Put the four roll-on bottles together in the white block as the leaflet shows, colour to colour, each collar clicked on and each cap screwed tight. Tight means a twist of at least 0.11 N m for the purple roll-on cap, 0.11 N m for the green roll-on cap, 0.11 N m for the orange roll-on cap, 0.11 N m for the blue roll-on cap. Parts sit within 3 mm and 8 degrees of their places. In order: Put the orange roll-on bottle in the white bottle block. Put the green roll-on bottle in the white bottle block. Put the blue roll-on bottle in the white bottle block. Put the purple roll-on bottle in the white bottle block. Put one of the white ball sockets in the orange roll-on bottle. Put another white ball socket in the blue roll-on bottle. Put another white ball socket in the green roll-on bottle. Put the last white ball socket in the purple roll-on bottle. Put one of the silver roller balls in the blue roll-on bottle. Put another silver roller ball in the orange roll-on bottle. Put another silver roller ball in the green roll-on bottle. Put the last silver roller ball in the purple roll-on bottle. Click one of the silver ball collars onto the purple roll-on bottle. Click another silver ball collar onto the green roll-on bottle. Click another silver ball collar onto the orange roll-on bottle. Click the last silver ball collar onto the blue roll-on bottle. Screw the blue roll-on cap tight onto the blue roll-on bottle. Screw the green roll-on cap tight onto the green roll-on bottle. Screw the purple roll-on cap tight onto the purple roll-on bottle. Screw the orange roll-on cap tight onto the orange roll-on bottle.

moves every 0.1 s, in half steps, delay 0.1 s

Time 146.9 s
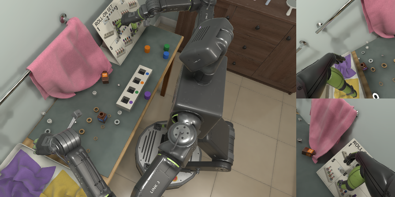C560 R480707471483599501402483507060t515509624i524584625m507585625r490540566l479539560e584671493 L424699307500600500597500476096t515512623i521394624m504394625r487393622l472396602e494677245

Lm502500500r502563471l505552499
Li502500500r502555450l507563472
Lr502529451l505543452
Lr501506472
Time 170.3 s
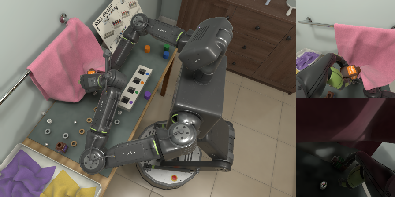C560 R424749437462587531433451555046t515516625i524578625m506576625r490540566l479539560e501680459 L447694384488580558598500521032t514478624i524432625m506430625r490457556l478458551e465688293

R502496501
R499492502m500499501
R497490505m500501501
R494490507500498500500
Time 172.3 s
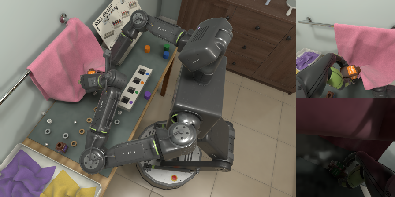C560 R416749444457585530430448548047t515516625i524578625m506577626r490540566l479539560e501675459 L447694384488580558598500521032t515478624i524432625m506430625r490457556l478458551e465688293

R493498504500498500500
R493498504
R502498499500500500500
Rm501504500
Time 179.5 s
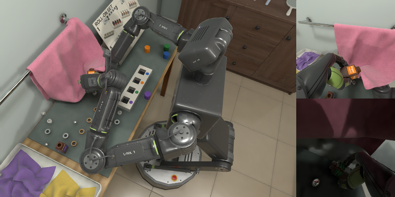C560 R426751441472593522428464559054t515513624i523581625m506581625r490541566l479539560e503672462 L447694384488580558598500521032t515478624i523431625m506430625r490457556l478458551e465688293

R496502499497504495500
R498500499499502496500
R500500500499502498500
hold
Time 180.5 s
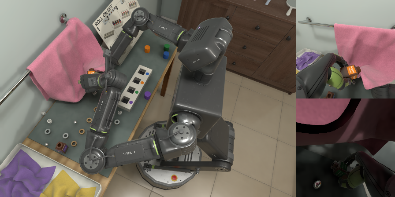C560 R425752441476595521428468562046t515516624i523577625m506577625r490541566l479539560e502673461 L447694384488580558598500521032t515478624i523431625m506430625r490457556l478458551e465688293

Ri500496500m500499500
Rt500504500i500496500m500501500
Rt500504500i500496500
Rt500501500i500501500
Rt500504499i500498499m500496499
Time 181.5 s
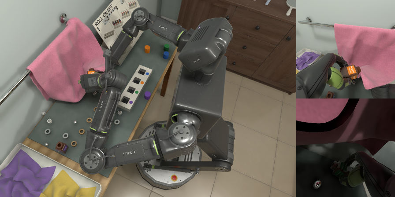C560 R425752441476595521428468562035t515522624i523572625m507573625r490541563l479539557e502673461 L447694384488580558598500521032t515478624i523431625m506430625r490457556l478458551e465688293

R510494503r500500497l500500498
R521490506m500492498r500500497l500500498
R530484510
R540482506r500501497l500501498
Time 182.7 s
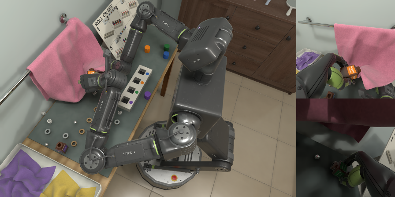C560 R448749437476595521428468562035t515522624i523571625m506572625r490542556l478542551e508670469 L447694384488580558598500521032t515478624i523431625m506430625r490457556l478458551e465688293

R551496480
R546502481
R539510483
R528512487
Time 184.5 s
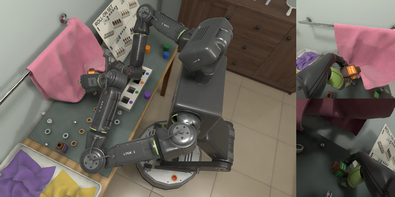C560 R461752432476595521428468562045t515517624i523577626m507577625r490542556l478541551e508673469 L447694384488580558598500521032t515478624i523431625m506430625r490457556l478458551e465688293

Rr500499503l500499503
Rr500500502l500500502
hold
Rr500500502
Rr500500502l500500502 Lt503466488
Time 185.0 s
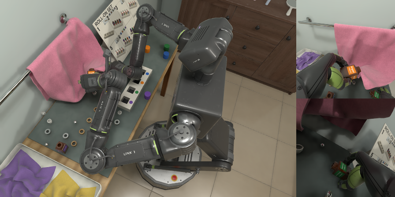C560 R461752432476595521428468562057t515511624i523583626m507583625r490541562l478540557e508673469 L447694384488580558598500521032t515478624i523431625m506430625r490457556l478458551e465688293

hold
Rr500500502l500500502
R502492499r500499502l501499502
R504482499
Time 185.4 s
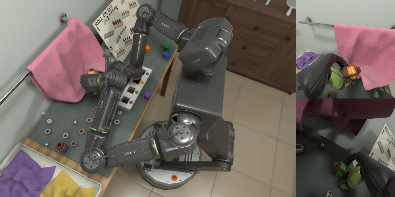C560 R462752432476595521428468562057t515511624i523583626m507583625r490541565l478540559e508673469 L447694384488580558598500521032t514478624i523432625m506430625r490457556l478458551e465688293

R504466501
R503452503498498499500
R503448505492492500500e528458526
R504454509483486502500
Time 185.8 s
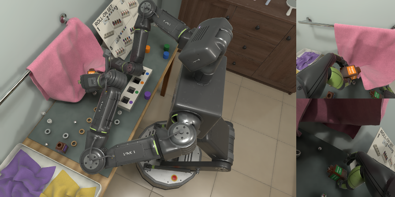C560 R462744432476595519427469561057t515511624i523583626m507583625r490540566l479539560e510669471 L447694384488580558598500521032t514478624i523432625m506430625r490457556l478458551e465688293

R505464512479484503500
R505472512479482501500
R505478512479482501500
R505482512479482503500
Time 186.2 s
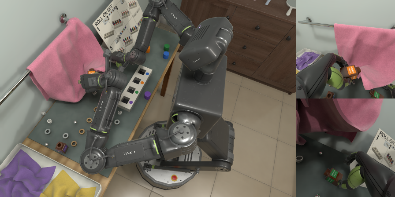C560 R462737434474596502420477556057t515511624i523583626m507583625r490540566l479539560e522662480 L447694384488580558598500521032t514478624i523432625m506430625r490457556l478458551e465688293

R503484511479482503500e582516544
R505484512477482502500e585528539 Lt505466488
R505484512477482502500e582526534
R503484511479482503500
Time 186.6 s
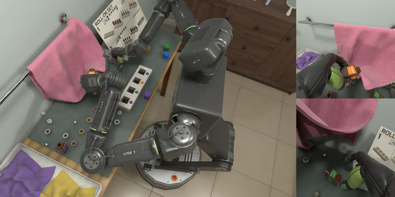C560 R463734436473595482413485548057t515511624i523583626m507583625r490540566l479539560e539665490 L447694384488580558598500521032t514478624i523432625m506430625r490457556l478458551e465689294

R505488512479482501500
R507488512479482501500e561510514
R507486512481484503500
R506488510483486504500
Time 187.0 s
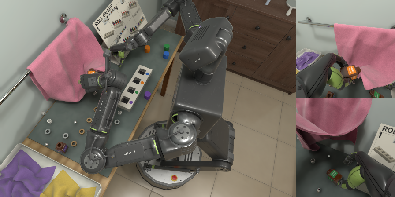C560 R464731439476590464408491537057t515511624i523583626m507583625r490540566l479539560e553667494 L447695384488580558598500521032t514478624i523432625m506430625r490457556l478458551e465688293

R503490505487488503500
R501494502492492500500
hold
R501496498
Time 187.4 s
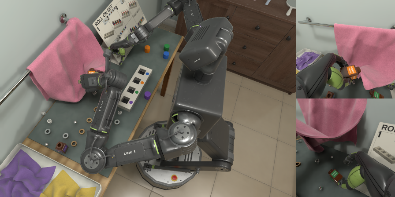C560 R465730440478586455405493531057t515511624i523583626m507583625r490540566l479539560e559668495 L447694384488580558598500521032t514478624i523432625m506430625r490457556l478458551e465688293

hold
hold
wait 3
R502500494
Lt506466488
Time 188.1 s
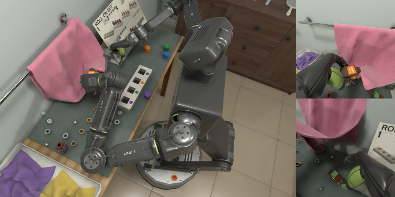C560 R465730440478586455405493531057t515511624i523583626m507583625r490540566l479539560e559668495 L447694384488580558598500521032t514478624i523432625m506430625r490457556l478458551e465688293

hold
R502496499
hold
hold
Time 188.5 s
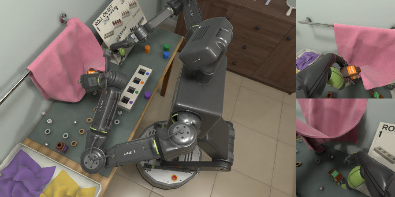C560 R465730439478587455405493531057t515511624i523583626m507583625r490540566l479539560e559668495 L447694384488580558598500521032t515478624i523432625m506430625r490457556l478458551e465688293

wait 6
L501502498
L499508502
L500516508
L499522512
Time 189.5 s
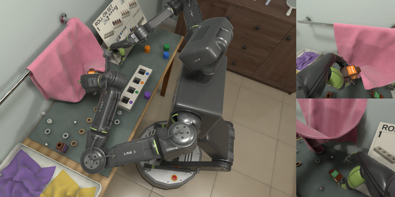C560 R465730439478587455405493531057t515511624i523583626m507583625r490540566l479539560e559668495 L447696385488580558598500521032t515478624i523432625m506430625r490457556l478458551e465689293

L498526514
L497528518
L497530520
L495532517
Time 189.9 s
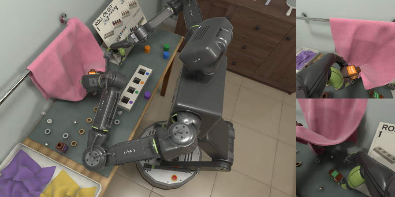C560 R465730439478587455405493531057t515511624i523583626m507583625r490540566l479539560e559668495 L446702389488580558598500520032t515478624i523432625m506430625r490457556l478458551e465692296

L498532516
L500532515
L500532515
L497530518e501512513
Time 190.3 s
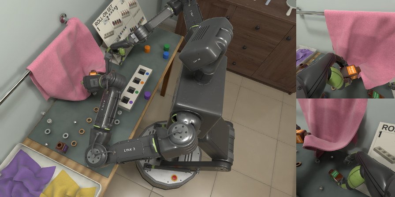C560 R465730439478587455405493531057t515511624i523583626m507583625r490540566l479539560e559668495 L445710393488580558598500521032t515478624i523432625m506430625r490457556l478458551e466697299

L497530520
L497532520
L497530518
L496526514
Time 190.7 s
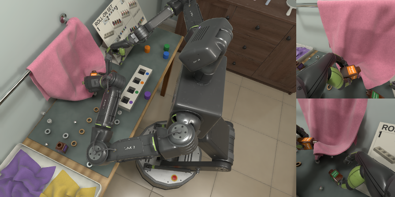C560 R465730440478587455405493531057t515511624i523583626m507583625r490540566l479539560e559668495 L444717398488580558598500521032t515478624i523432625m506430625r490457556l478458551e467700302

L500516508
L501508502
L502502499
hold
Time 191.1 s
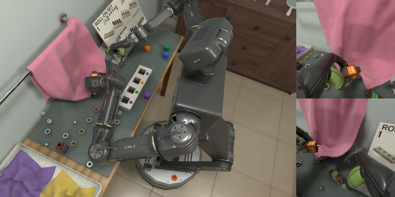C560 R465730439478587455405493531057t515511624i523583626m507583625r490540566l479539560e559668495 L444721400488580558598500521032t515478624i523432625m506430625r490457556l478458551e467702303

hold
hold
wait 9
R500494494498502501500
R496490491496504501500
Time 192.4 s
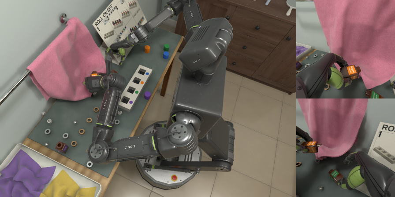C560 R465730439478586455405493531057t515511624i523583626m507583625r490540566l479539560e559668495 L444721400488580558598500521032t515478624i523432625m506430625r490457556l478458551e468703303

R492482483491508502500
R490472477487512503500
R489466470484516504500
R486464465483518504500
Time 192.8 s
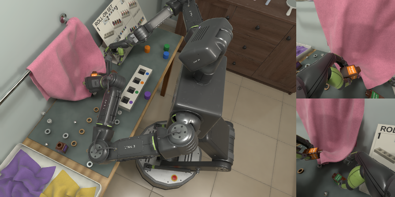C560 R462725436473582450408494539057t515511624i523583626m507583625r490540566l479539560e558668494 L444721400488580558598500521032t515478624i523432625m506430625r490457556l478458551e468703303

R484462465481518503500
R483466462483516504500
R480478460484516504500
R478492457487514503500
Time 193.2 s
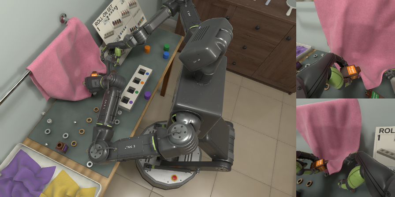C560 R458718428464574443414498551057t515511624i523583626m507583625r490540566l479539560e553669494 L444721400488580558598500521032t515478624i523432625m506430625r490457556l478458551e468703303

R478512457491508502500
R479528463
R483534471
R488530476
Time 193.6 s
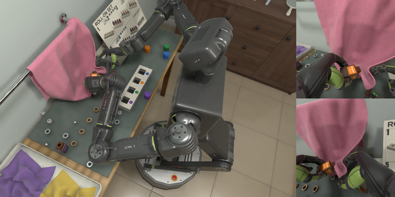C560 R453722420461571441417500555057t515511624i523583626m507583625r490540566l479539560e542672491 L444721400488580558598500521032t515478624i523432625m506430625r490457556l478458551e468703303

R492520481
R495510486
hold
R501500496
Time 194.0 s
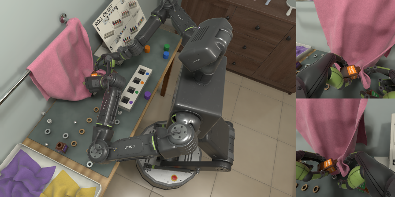C560 R451726416461571441417500555057t515511624i523583626m507583625r490540566l479539560e537675489 L444721400488580558598500521032t515478624i523432625m506430625r490457556l478458551e468703303

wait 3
Rt500505500i500495500m500495500
hold
Rm500495500
Rt500504500i500495500m500495500
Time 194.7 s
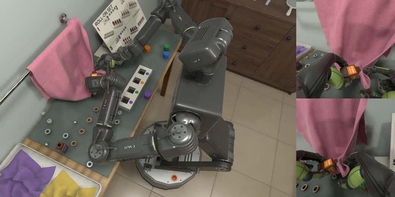C560 R451726417461571441417500555051t515514625i523580626m507580625r490540566l479539560e537675489 L444721400488580558598500521032t515478624i523432625m506430625r490457556l478458551e467703303

Rt500504500i500495500m500495500
Rt500504500i500495500m500495500
Rt500504500i500494500m500495500
Rt500504500i500494500m500495500
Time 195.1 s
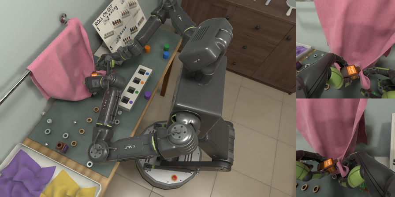C560 R451726417461571441417500555041t515518625i523575626m507574625r490540566l479539560e537675489 L444721400488580558598500521032t515478624i523432625m506430625r490457556l478458551e467703303

Rt500504500i500494500m500495500
Rt500505500i500494500m500495500
Rt500505500i500494500m500495500
Rt500505500i500494500m500495500
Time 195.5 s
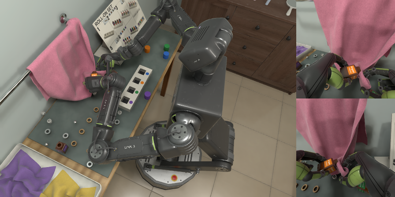C560 R451726417461571441417500555030t515523625i524568626m507568625r490540566l479539560e537675489 L444721400488580558598500521032t515478624i523432625m506430625r490457556l478458551e467703303

Rt500505500i500493500m500495500
Rt500505500i500493500m500495500
Rt500505500i500493500m500495500
Rt500505500i500492499m500495500
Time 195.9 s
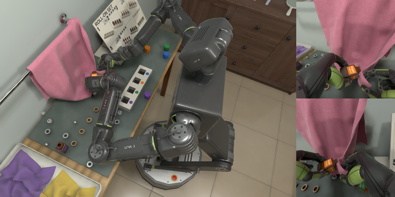C560 R451726417461571441417500555018t515529625i524561626m507562625r490540566l479539560e537675489 L444721400488580558598500521032t515478624i523432625m506430625r490457556l478458551e468703303

Rt500505500i500492499m500495500
Rt500506500i500492499m500494500
Rt500506500i500493499m500494500
Rt500507499i499492498m500494499
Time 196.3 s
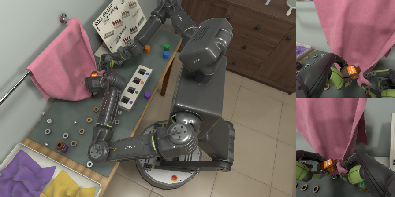C560 R451726417461571441417500555007t515533625i525554626m507557626r490540566l479539560e537675489 L444721400488580558598500521032t515478624i523432625m506430625r490457556l478458551e467703303

Rt500509499i499496499m500493499
Rt500505499m499493499
Rt500508498i498495499m499497499
Rt502526490i495486494m498488493r500501498l500501498
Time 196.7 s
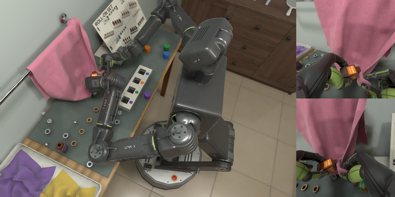C560 R451726417461571441417500555004t515533626i525552626m507553627r490540566l479539560e537675489 L444721400488580558598500521032t515478624i523432625m506430625r490457556l478458551e467703303

Rt504541480i493479490m498482488r500500497l500500497
Rt506548473i492475487m498478485
Rr500500497l501500497
Rt507546474r500500497
Rl501501497 L501496496
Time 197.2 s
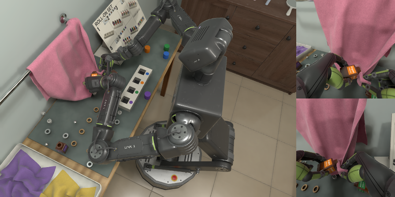C560 R451726417461571441417500555000t514536625i524551626m506551626r490540562l479539556e537675489 L444721400488580558598500521032t515478624i523432625m506430625r490457556l478458551e467703303

Rr500500497 L502496494
Rl500500498 L502494492
Rr500501497l500500498 L503494490
L503496490
